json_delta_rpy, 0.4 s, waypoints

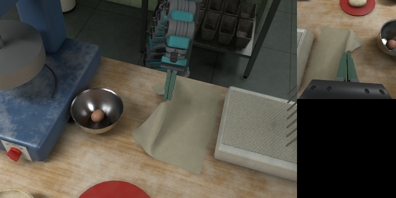R 594 174 997, 57 5 -82, 1 -100 -6, 2. Camera 1330 274 1878, -62 -14 -77, -28 96 5

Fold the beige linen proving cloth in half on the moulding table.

{"arm": {"position": {"x": 0.9, "y": 75.7, "z": 0.7}, "rotation": {"roll": 2.7, "pitch": -2.4, "yaw": 1.2}, "grip": 0.01}}
